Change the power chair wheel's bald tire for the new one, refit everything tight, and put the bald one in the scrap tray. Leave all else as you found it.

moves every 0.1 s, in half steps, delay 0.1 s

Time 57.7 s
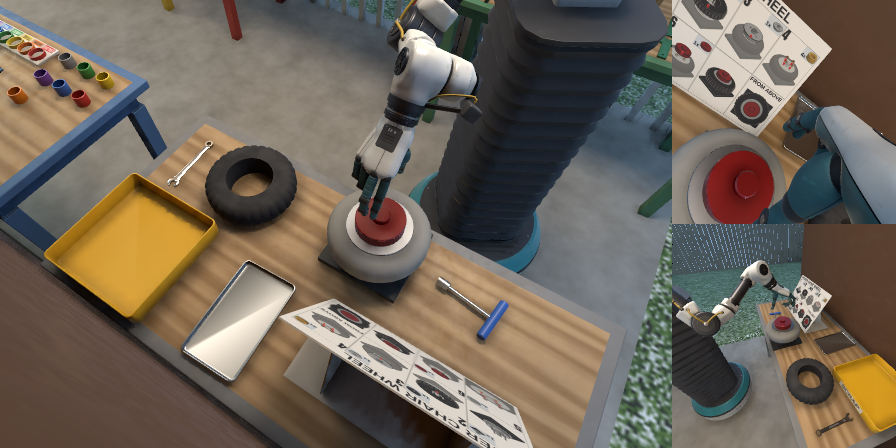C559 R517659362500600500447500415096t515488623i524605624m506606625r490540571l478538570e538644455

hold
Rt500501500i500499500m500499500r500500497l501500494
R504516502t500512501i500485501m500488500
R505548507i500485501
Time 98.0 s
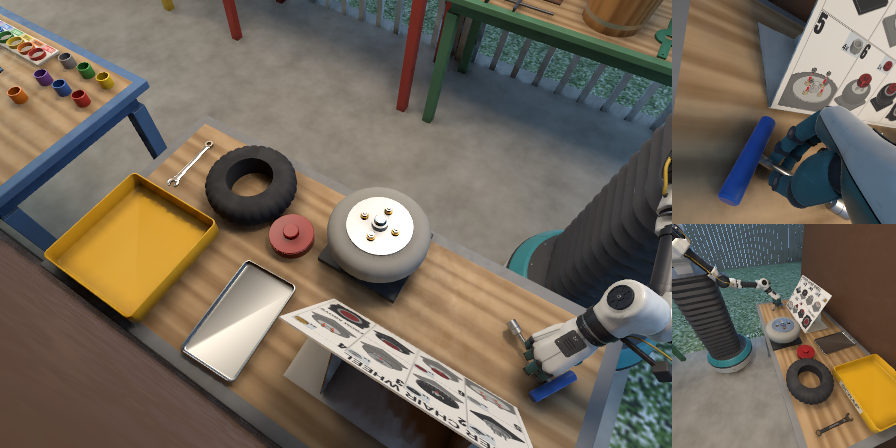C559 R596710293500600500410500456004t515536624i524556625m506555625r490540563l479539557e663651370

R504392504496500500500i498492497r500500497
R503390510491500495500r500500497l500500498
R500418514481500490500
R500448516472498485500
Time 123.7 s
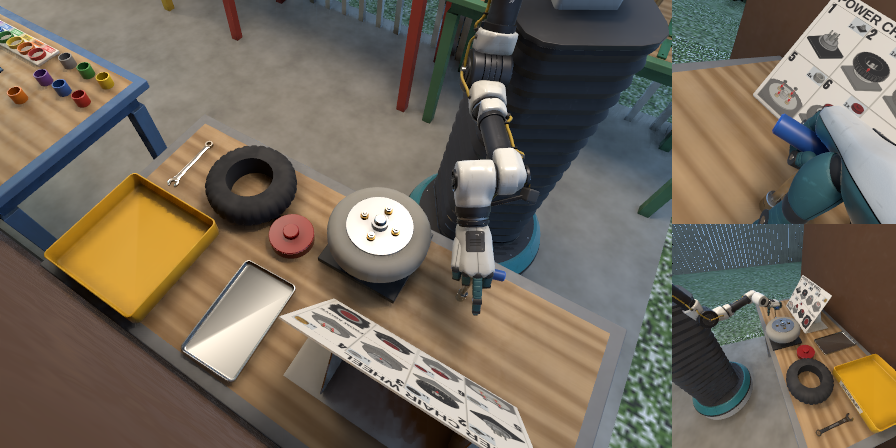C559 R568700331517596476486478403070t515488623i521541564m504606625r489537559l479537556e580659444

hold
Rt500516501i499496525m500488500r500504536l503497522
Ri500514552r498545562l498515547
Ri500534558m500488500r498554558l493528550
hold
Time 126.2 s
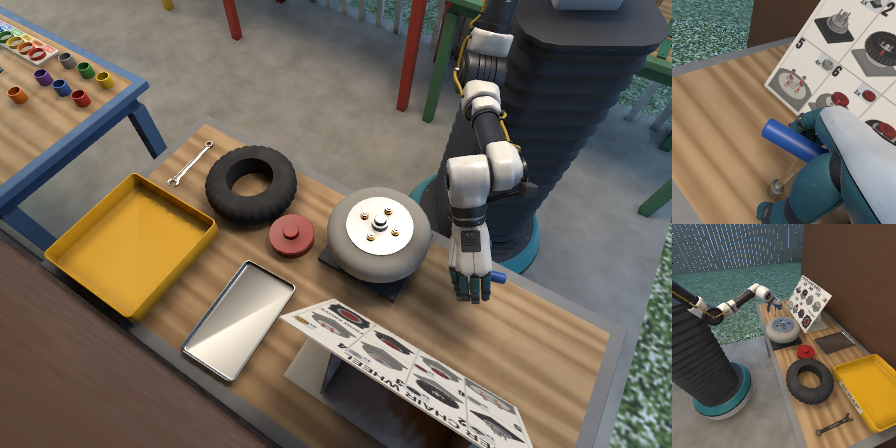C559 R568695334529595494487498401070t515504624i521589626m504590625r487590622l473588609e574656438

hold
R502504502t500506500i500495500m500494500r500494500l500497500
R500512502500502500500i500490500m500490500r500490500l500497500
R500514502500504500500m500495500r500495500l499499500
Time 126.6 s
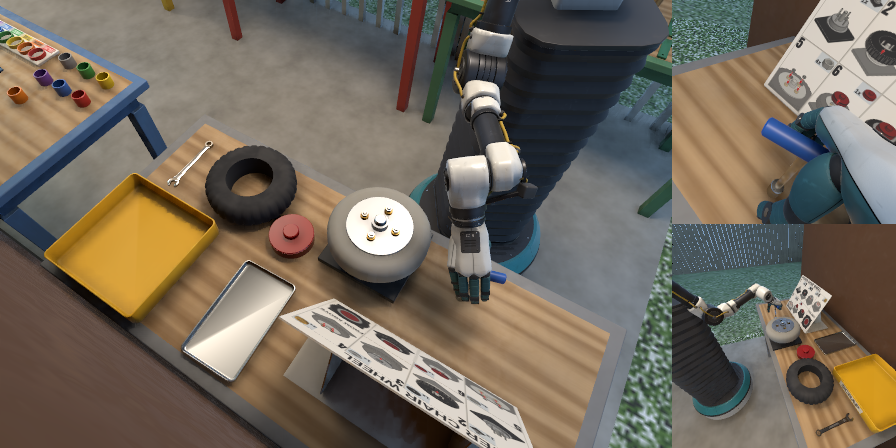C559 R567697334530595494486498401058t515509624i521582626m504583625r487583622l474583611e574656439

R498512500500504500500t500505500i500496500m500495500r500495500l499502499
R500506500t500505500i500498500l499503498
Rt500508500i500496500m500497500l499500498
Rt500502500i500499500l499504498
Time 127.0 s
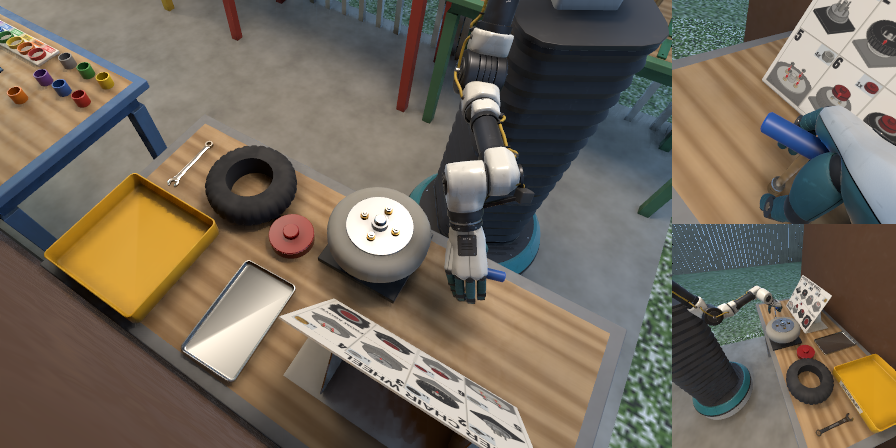C559 R567699334529595494484498401050t515514624i521579626m504580625r487580622l473583611e574656438

Rl499499499
Rt500490500i500494500m500509500r500493500l499498500
Rt502486502i502493501m500515501r498493502l499486501
Rt502485501i502486498m500515501r499486497l499486501
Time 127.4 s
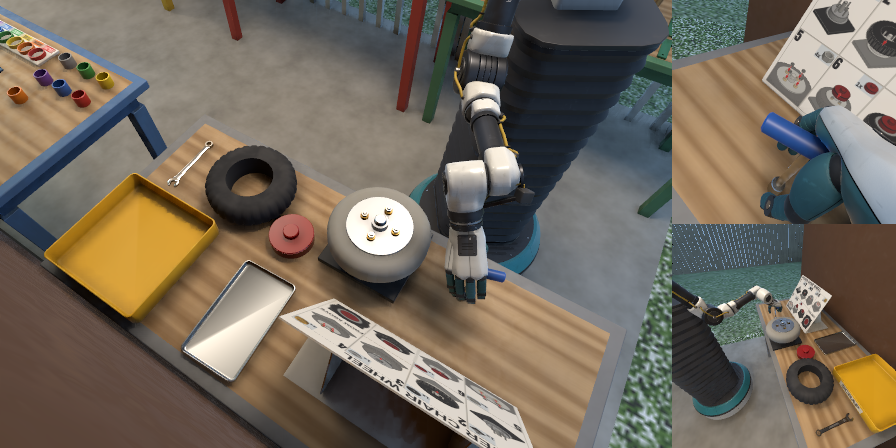C559 R567699334529595494484498401061t516504626i522572626m504590626r486574623l471576610e574656438

Rt501486500i501486497m500515500r500486497l499487500
Rt499486497i500486496m500514499r501486496l501487499
Ri499486495r501487495l503488498
Ri499487494r502488494l504488497
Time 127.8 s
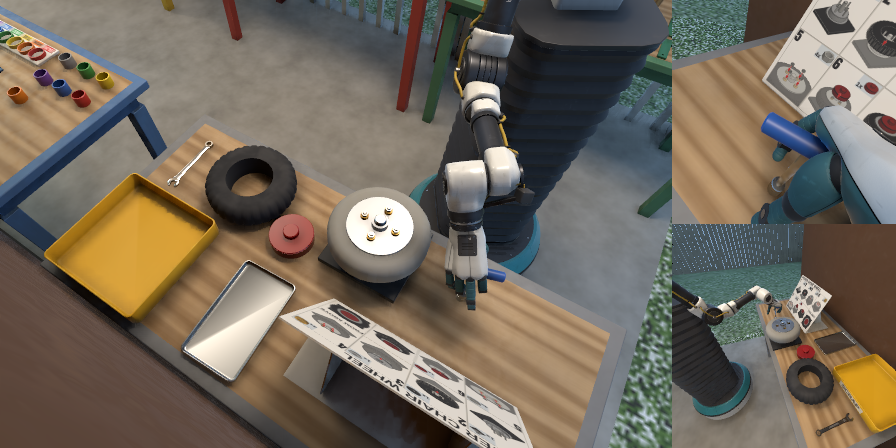C559 R567699334529595494484498401075t516491624i522557622m504605626r487559618l472561610e574656439

Ri498487494r502488494l504489496
Ri498488493r502489493l504489496
Ri498488492r501489492l504490495
Ri499489492r501490492l504490494
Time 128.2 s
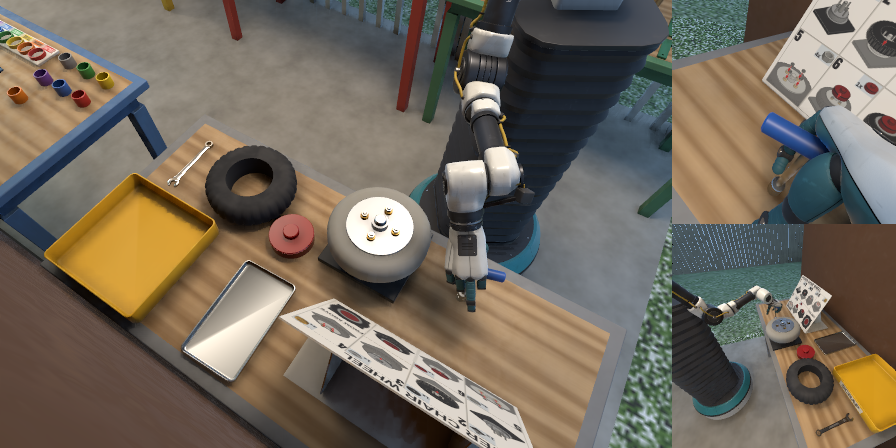C559 R567699334530595494484498401069t515488623i520539612m504606625r490542608l478546604e574656438

Ri500492493r501490491l504490494
Ri499495494r501491491l504491493
Ri500497495r501492490l504491493
Ri499498496r501493490l504492492
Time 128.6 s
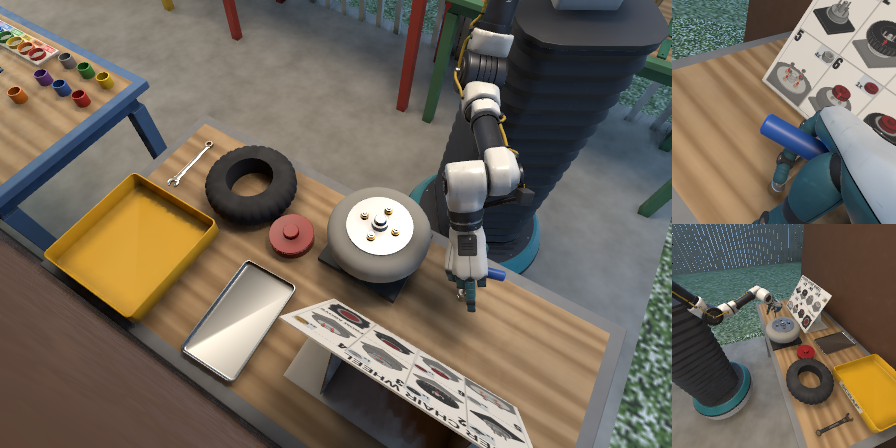C559 R567699334529595494484498401066t515488623i519532604m504606625r491531596l481534596e574656438

R502498502i500498496r501493490l504493492
Ri500499496r501494490l504495493
Ri500499496r501495490l503497495
R502498502i500499496r500497492l503499496
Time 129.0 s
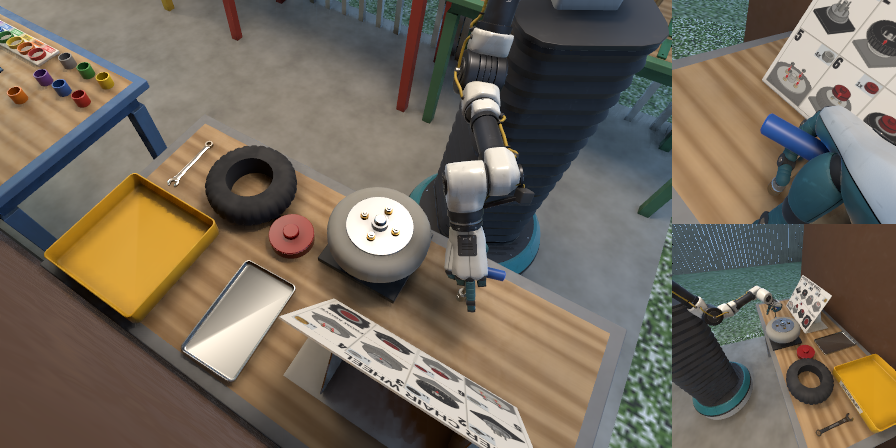C559 R567699334529595494484498401065t515488623i519530600m504606625r492525586l482528588e574656439

R502498500i500499496r500499494l503500496
R502498500i500499496r500500495l503500497
R502498500i500500496r500501495l502500497
Ri500500496r500501495l502500496
Ri500500496r499501495
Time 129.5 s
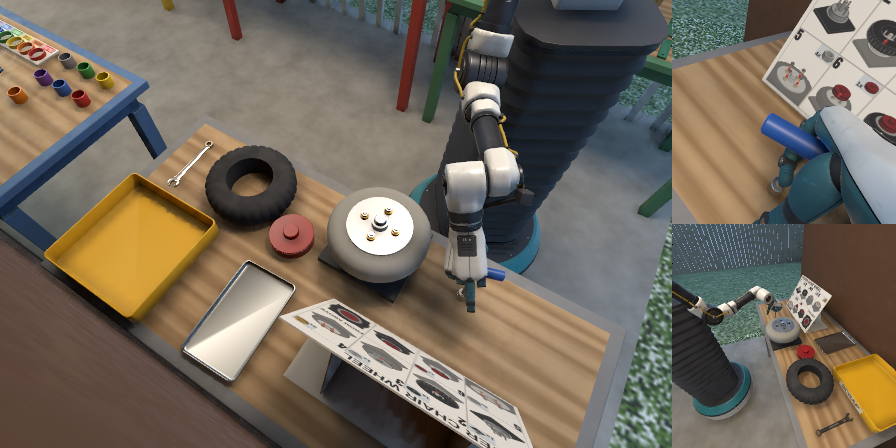C559 R567699333529595494484498401064t515488623i519529594m504606625r492524579l482526583e574656438

Ri500500496r499501496l503501497
Ri500500496r499501496l502501496
R502498502i500500496r500502496
Ri499500495r500502496l502501496
Ri499500495r500502496l502501496
Ri499500495r499502496l502501496
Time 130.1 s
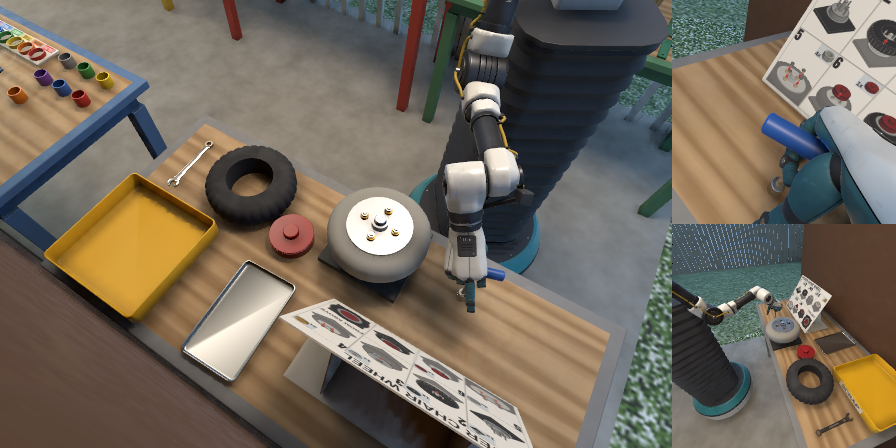C559 R567699333529595494484498401065t515488623i518530584m504606625r492528570l482527574e574656438

Ri500501496r499502496l502501496
Ri500501496r499502497l502501496
Ri501501496r499502497l502501496
Ri502501496r499503497l502501496
Rr499503497l501501496
Ri502501497r499503497l501501496
Ri501502497r499503497l501501496
Rr500503498l501502496
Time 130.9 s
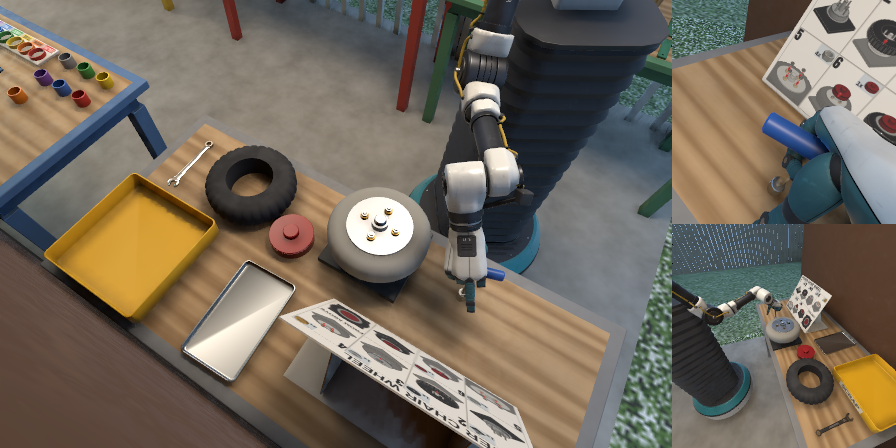C559 R567699333529595494484498401066t515488623i521532577m504606625r491533562l481529567e574656438

Rr500503498
Rr500503498l501502497
Rr499503498l501502497
Rl500502497
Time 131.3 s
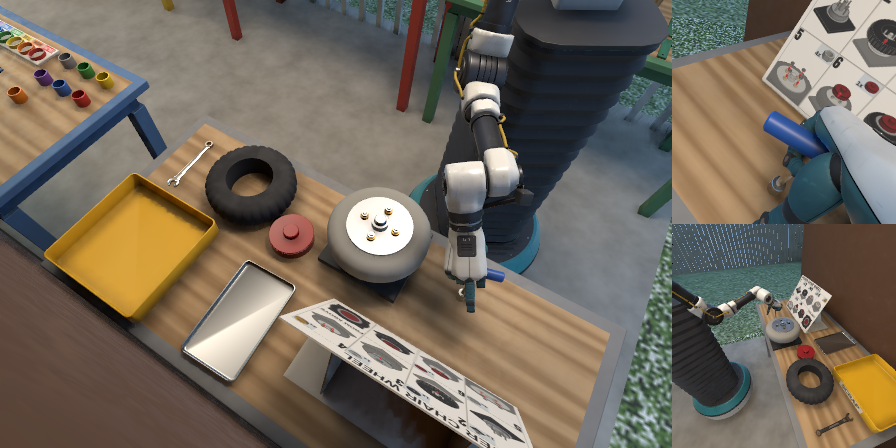C559 R567699333529595494484498401067t515488623i521534576m504606625r491536560l481531562e574656438

Rr498503498l500502497
Rl500502497
R504494502l501502496
R504482500
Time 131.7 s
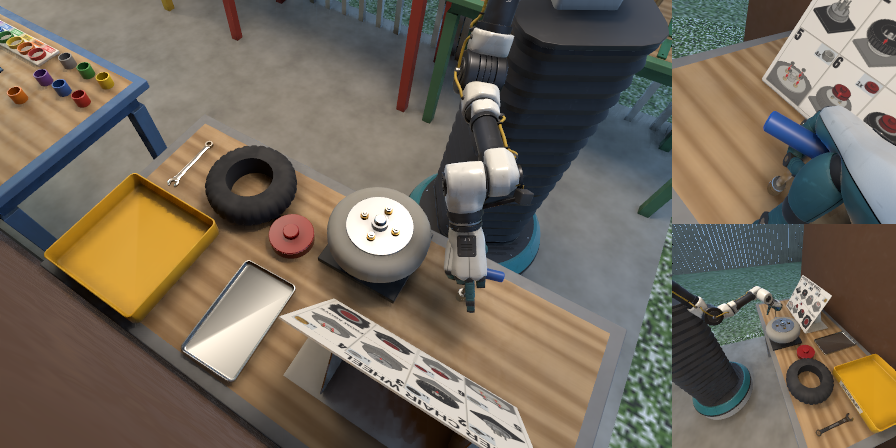C559 R567699334529595494484498401067t515488623i521534575m504606625r489537559l480534559e574656438

R504460500
R502424498r501501499l500502498
R502396498r501502498
R500384502500502500500r502503497l499503498
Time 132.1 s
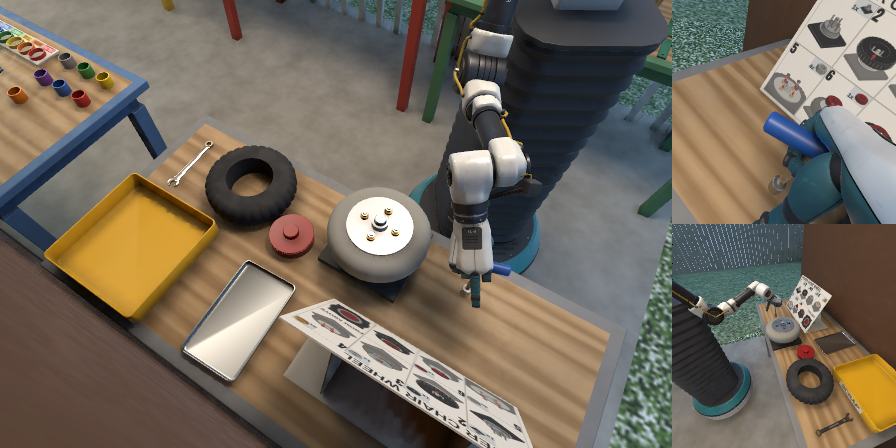C559 R567682333530595493484498401067t515488623i521534576m504606625r491537559l479535556e573655437

R493388509500506500500
R482410518500520500500r500503497l499503498
R473438525500532500500r499503498
R471462527502536500500
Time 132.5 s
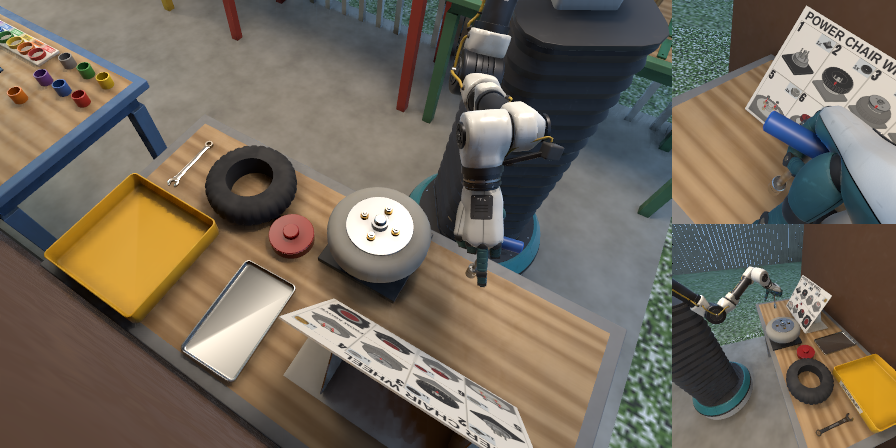C559 R562666337528595488467498406067t515488623i521534576m504606625r491538559l479537556e571655437

R471476525502536502500
R473484525500536502500r499500500l501501498
R473484525500538500500r498500500
R473484527500538500500l501502497
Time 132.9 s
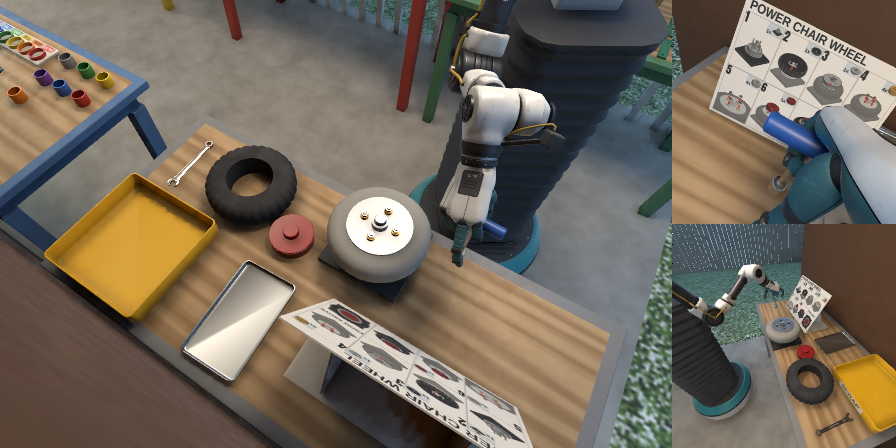C559 R556663341524595481442498418067t515488623i521534576m504606625r490537559l479537555e572656440

R475486527500538502500r498502499l501502496
R475486527502538502500
R475486527502536500500r499503499
R477486526500536500500
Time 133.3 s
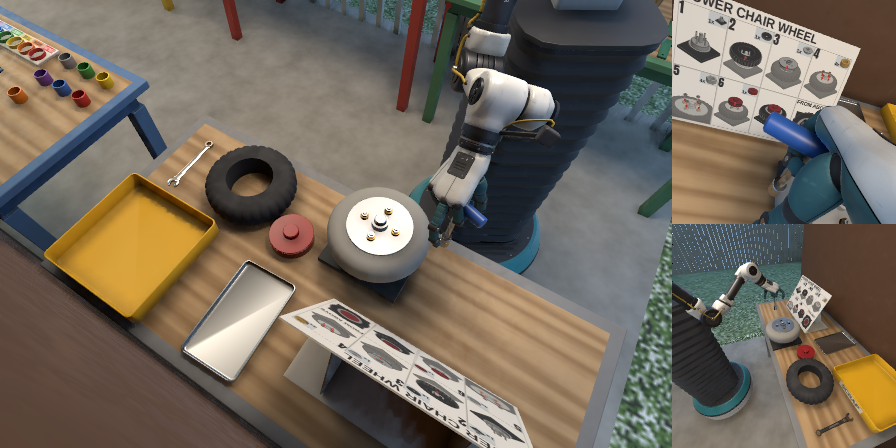C559 R549661347517595476422498438067t515488623i521534576m504606625r489537559l479537554e574657441

R477488526500536502500
R477488526502538502500
R475488525502538502500
R473492523502538500500
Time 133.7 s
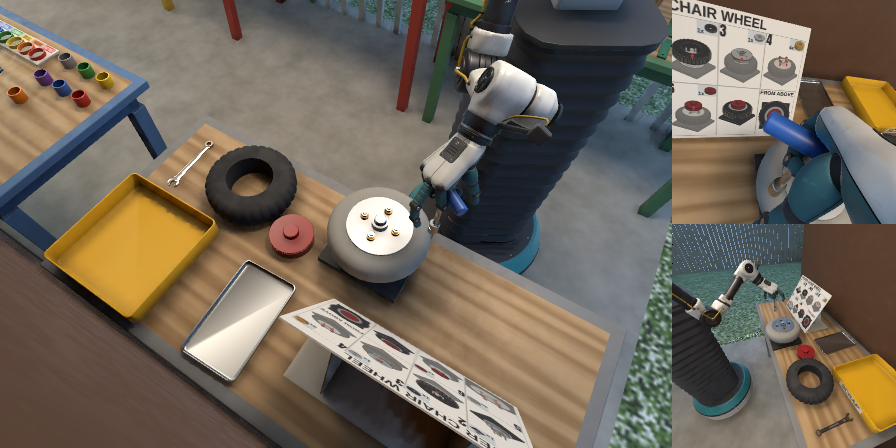C559 R543659352509596472407498462067t515488623i521534576m504606625r489537559l479537554e576658441

R473496523502538500500
R471494525500538502500
R471494525500536502500
R471494525502536500500
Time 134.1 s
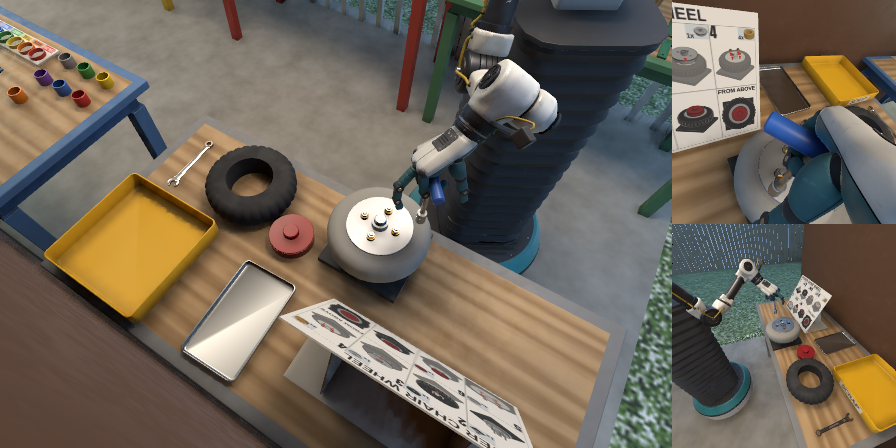C559 R537659356502596471401498486067t515488623i521534576m504606625r489537559l479537554e575657440

R471494525502538500500
R471496525500538502500
R471498525500536502500
R471496525502538500500
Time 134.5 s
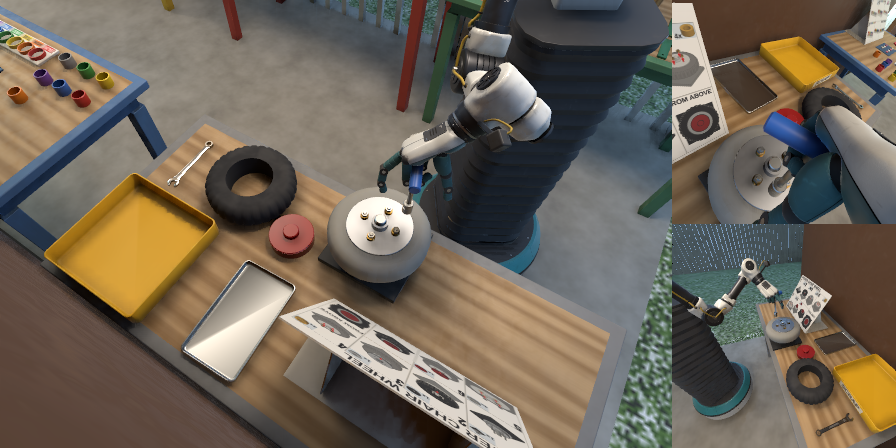C559 R530659361493596471401497514067t515488623i521534576m504606625r489537559l479537554e572656439

R471496527502538500500
R473496525502538500500
R475496523500534500500
R484494514500522500500
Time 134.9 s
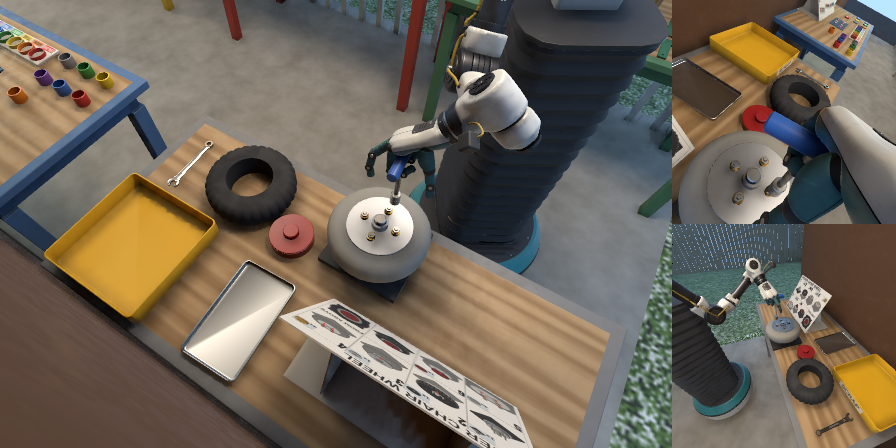C559 R523659367486596475409498541067t515488623i521534576m504606625r489537559l479537554e568654436

hold
hold
hold
R506504501500480502500
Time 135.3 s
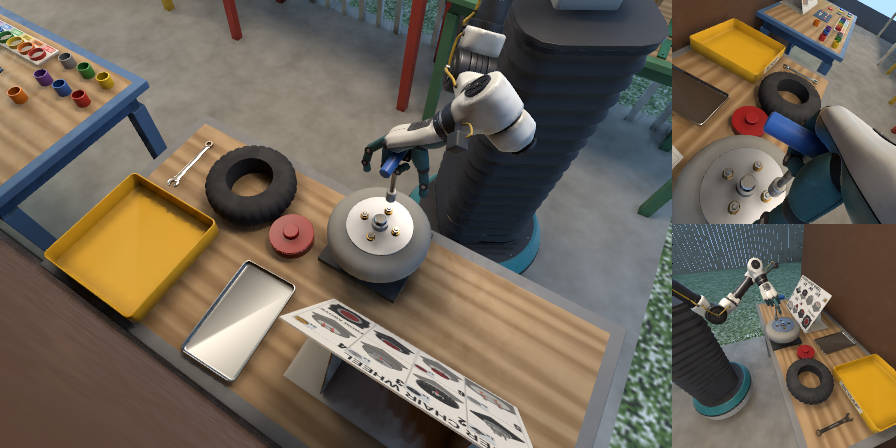C559 R522659367485596476410497544067t515488623i521534576m504606625r489537559l479537554e568653436

R508512501500462502500
R508516503500456502500
R508516503500456500500
R508518503498456500500
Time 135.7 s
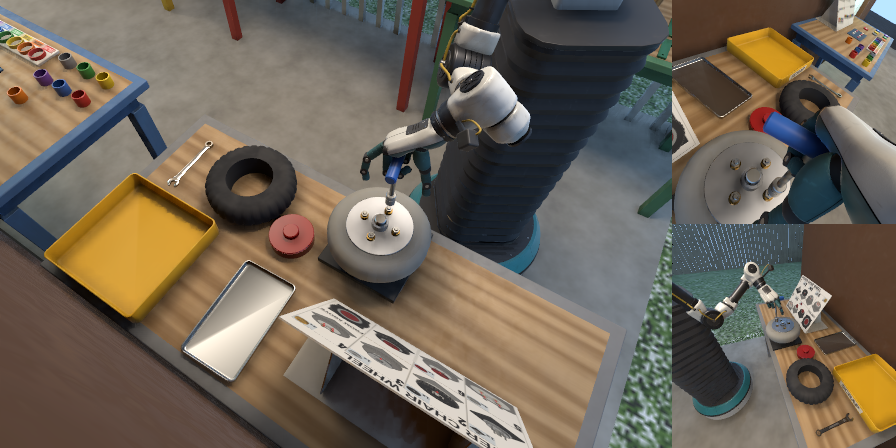C559 R524663367494596472401497511067t515488623i521534576m504606625r489537559l479537554e565657445

R506514503498460502500
R506506503500474500500
R504500500500490500500
hold
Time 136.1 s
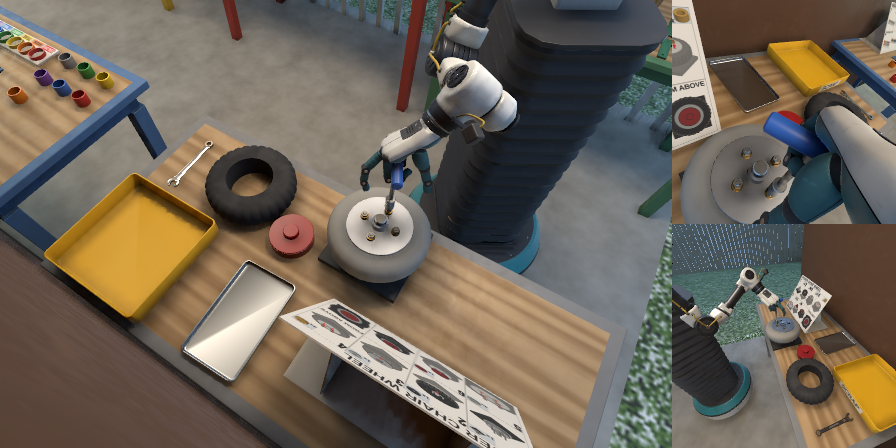C559 R525665367498596471400496495067t515488623i521534576m504606625r489537559l479537554e561658453

hold
R502498500
R502502500498502500500
R502504500498500500500
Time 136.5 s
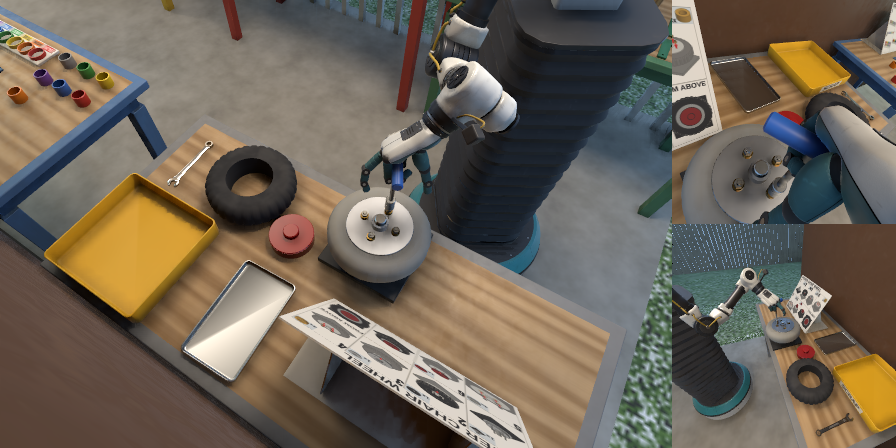C559 R525666367498595470400496496067t515488623i521534576m504606625r489537559l479537554e561658453

R502504500
R502504500500496500500
R504504502500496500500
R504508502500494500500
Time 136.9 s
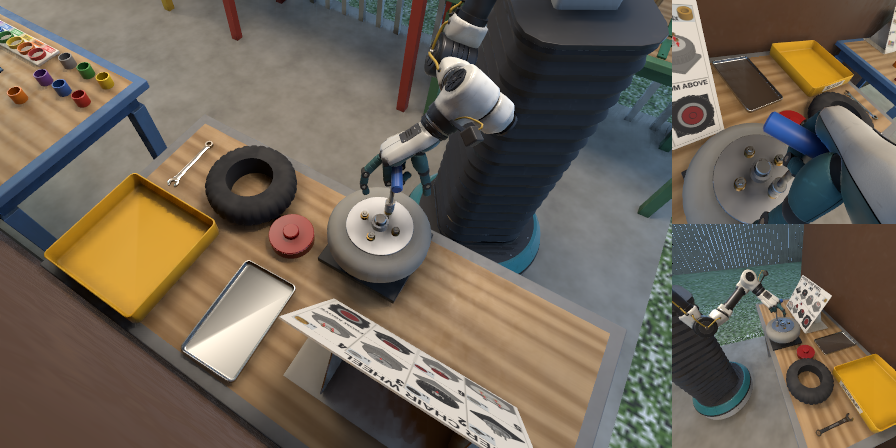C559 R525667367498595470400497494067t515488623i521534576m504606625r489537559l479537554e561658454

R504510500500494500500
R504510500
hold
R502510498
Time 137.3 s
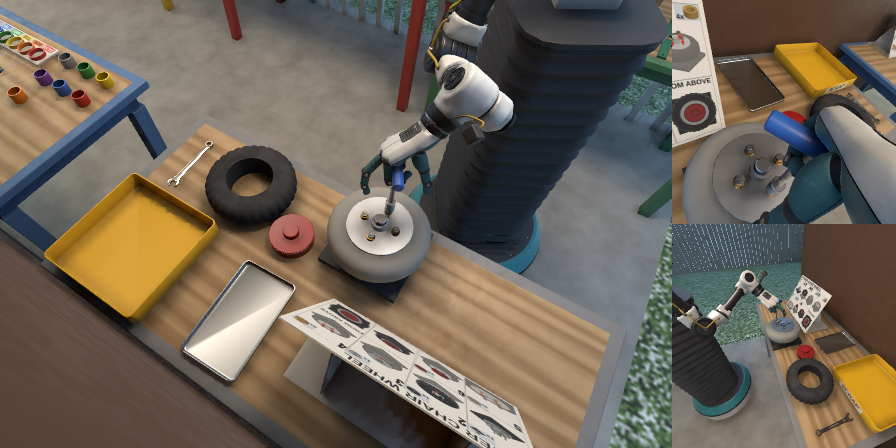C559 R525667367499595470400496491067t515488623i521534576m504606625r489537558l479537554e560658455

hold
R502508498
R504496496500502498500
R504482496500506498500
R502468498498506500500
R502462500
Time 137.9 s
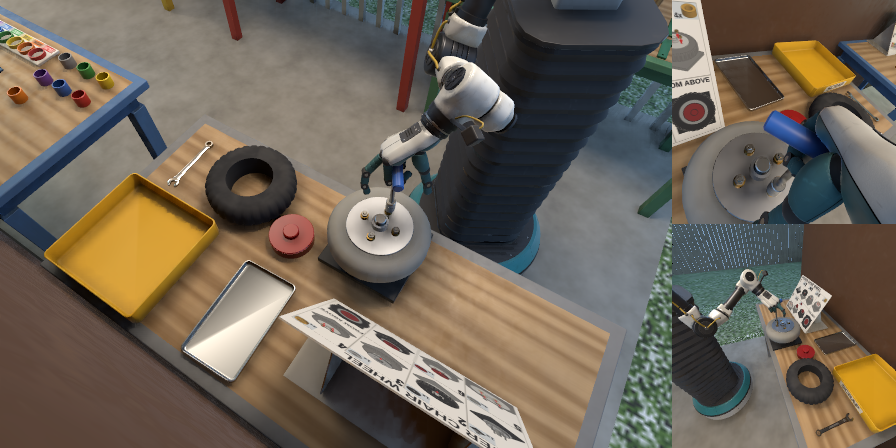C559 R525665367499596471400497494067t515488623i521534576m504606625r489537559l479537554e561658453

R502474500
R502488502
hold
hold
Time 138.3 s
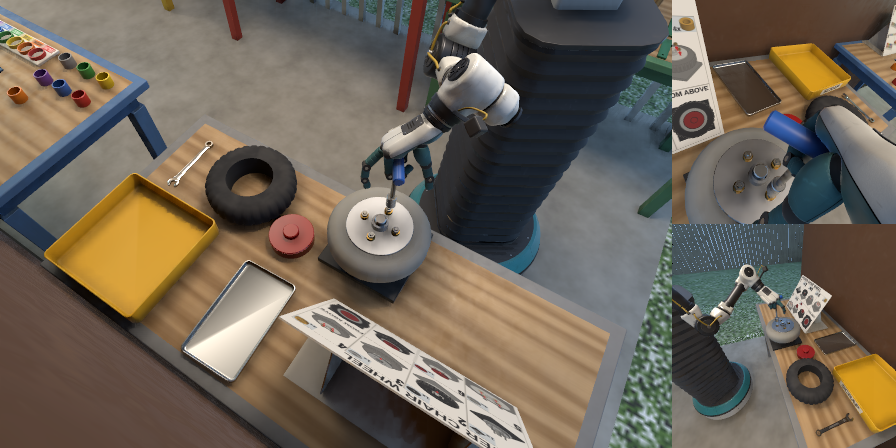C559 R525662367499595470400497495067t515488623i521534576m504606625r489537559l479537554e560657452

R502512502502498502500
R502524504504496502500
R503518506
hold
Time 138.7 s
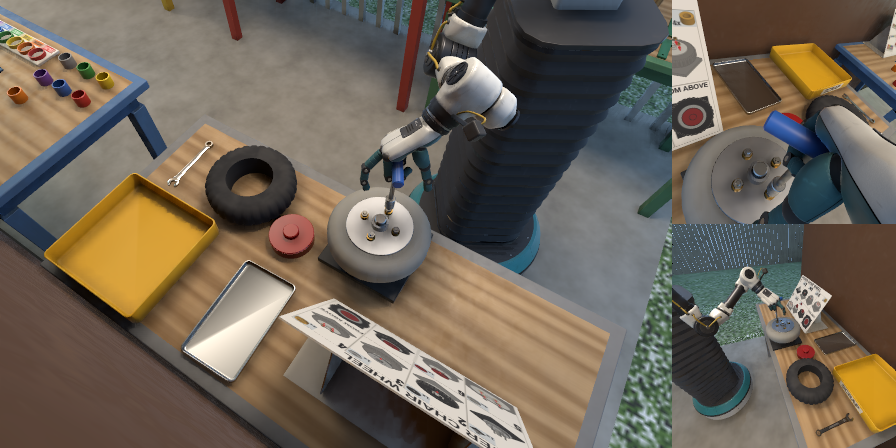C559 R525665367498596472400496493067t515488623i521534576m504606625r489537559l479537554e560658454

hold
hold
R502498498
R500500496502498500500
R500502498
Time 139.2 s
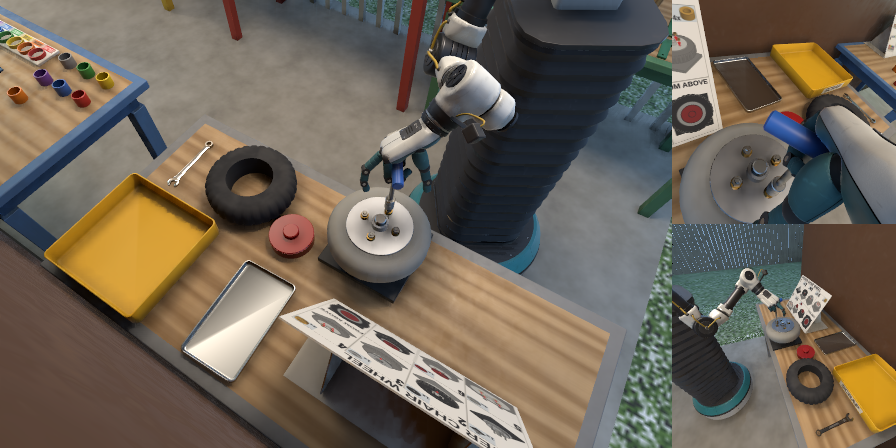C559 R525666367498596472400496493067t515488623i521534576m504606625r489537559l479537554e561658454

R502504500500498500500
R504506502500496500500
R504504502500496500500
R504504500500494500500
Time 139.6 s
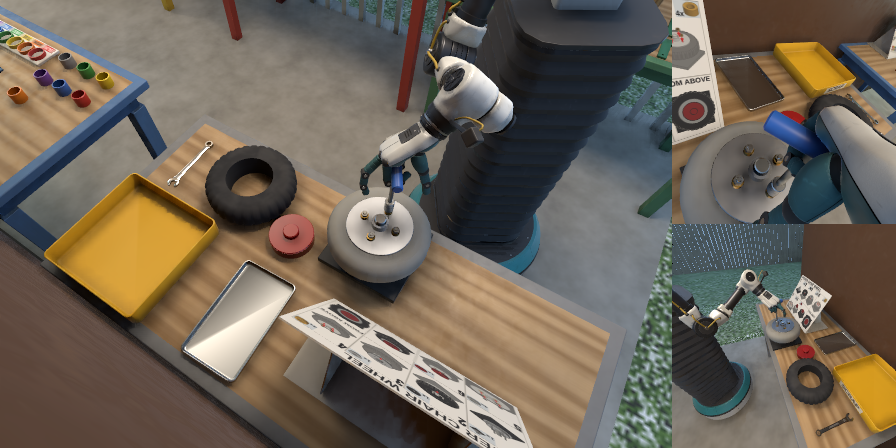C559 R525668367499596472401496490067t515488623i521534576m504606625r489537559l479537554e560658455

R504504500500494500500
hold
R502498500
hold
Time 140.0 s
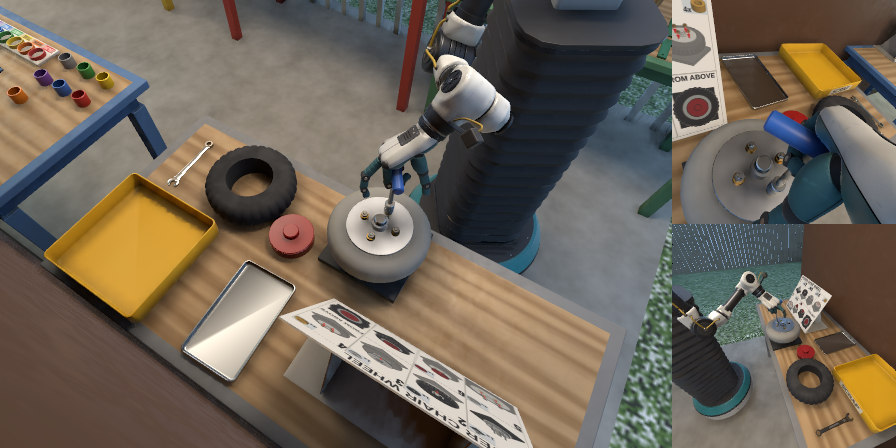C559 R525669367500596472401496487067t515488623i521534576m504606625r489537559l479537554e560658456

hold
R504498500500486500500
R504498500498472500500
R504498502498466500500r501500500l500501501
R504498502500464500500r502500500l499502502
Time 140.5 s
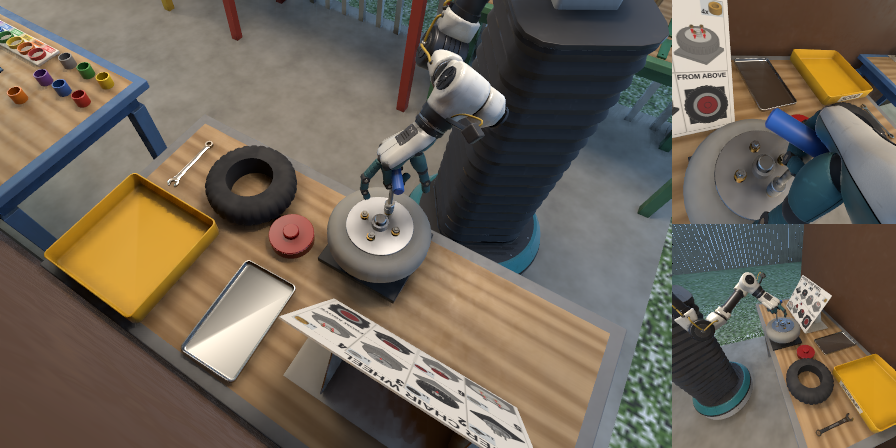C559 R525669368504596472404496473067t515488623i521535577m504606625r490537559l479536554e554657461

R506498501500462500500r502501500l497504502
R506498501500462500500r501503499l498504502
R506500501500460500500r499503498
R504500500500460500500r498503498l500504500
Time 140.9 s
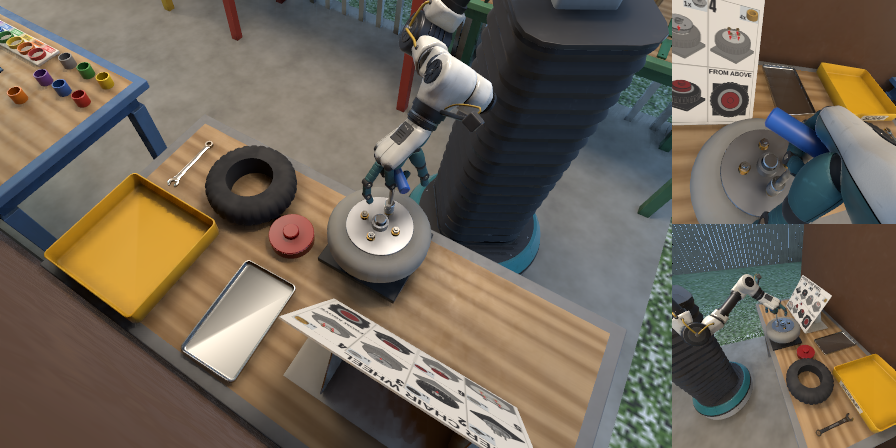C559 R526669368510596474413496451067t515488623i521535577m504606625r492537559l478537557e544652469

R504500500500460500500
R504500500500462500500
R504500500498464498500r500500501l502499496
R504500500498466498500l502500496
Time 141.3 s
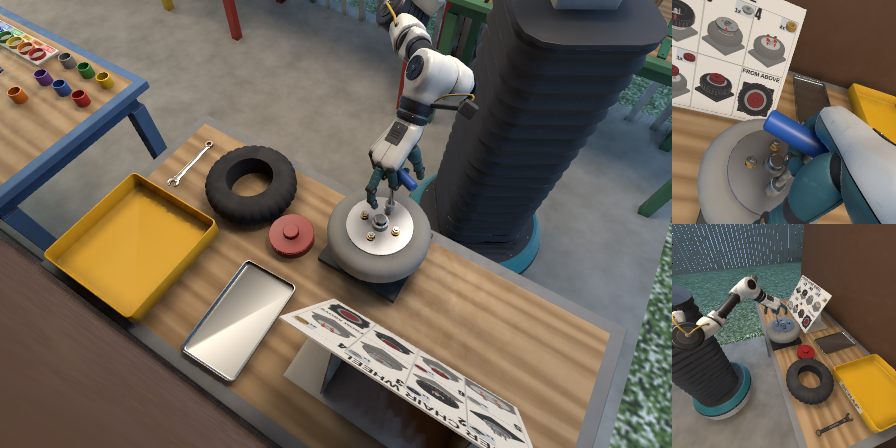C559 R527669369517596478429496429067t515488623i521534576m504606625r490538558l478538557e530641477

R504500502500466500500l502500495
R506500501500470500500l502501495
R504498498498490498500r499501499l501502494
R502492498498510498500l500502495
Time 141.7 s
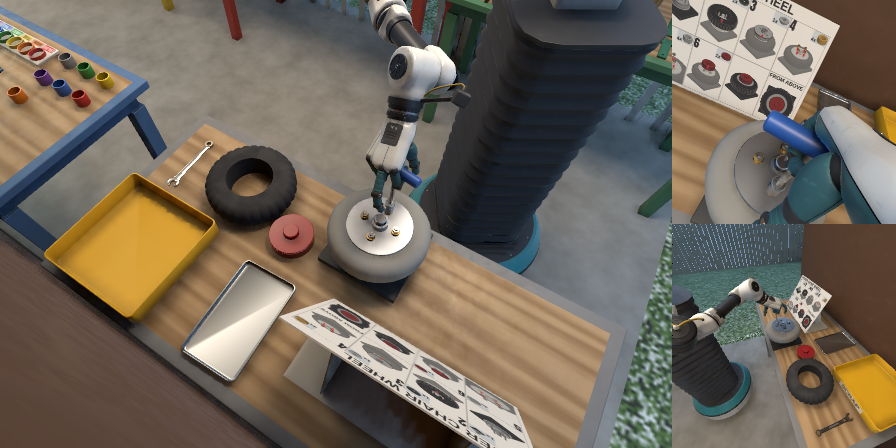C559 R527669370521596481444496418067t515488623i521534576m504606625r490537559l480537554e521630480

R502484498500512500500
R502472498
R502462496
R501458494500504500500
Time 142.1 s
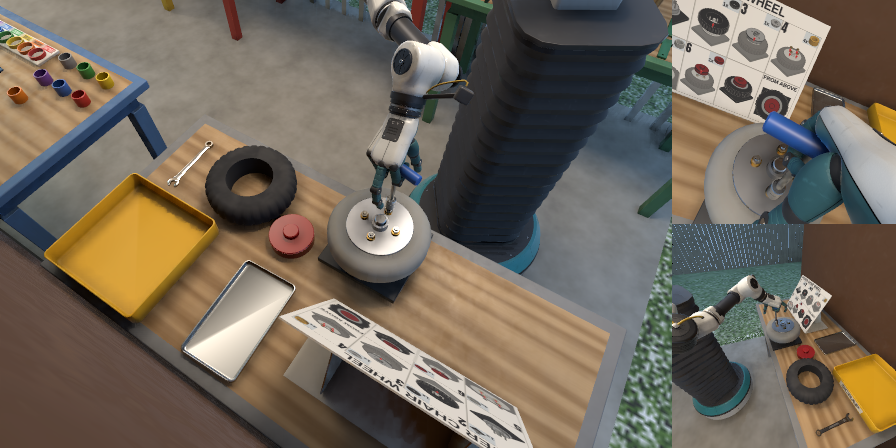C559 R527664370520596480439496421067t515488623i521534576m504606625r490537559l479537553e518627479

R489472491500524500500
R475488489500544500500
R473496489500554500500
R473498489500556502500
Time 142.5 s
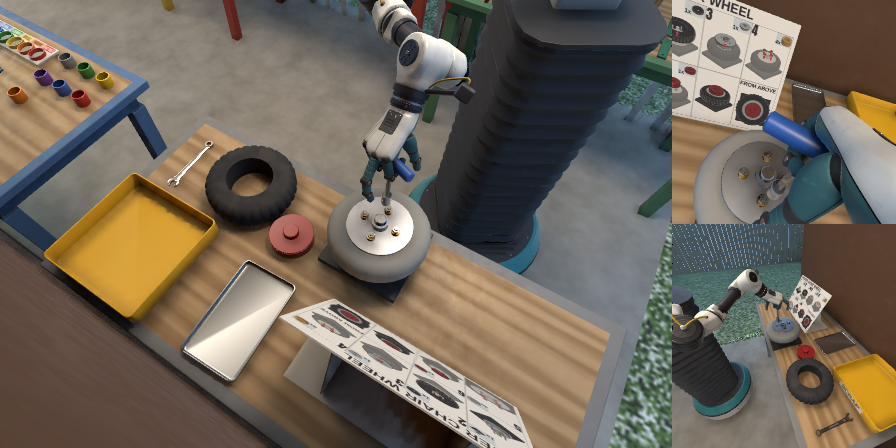C559 R521661367513596474417496444067t515488623i521534576m504606625r490537559l479537553e527638473

R471500489500556502500
R469500491502556500500
R466500494502556500500
R468498494502552502500
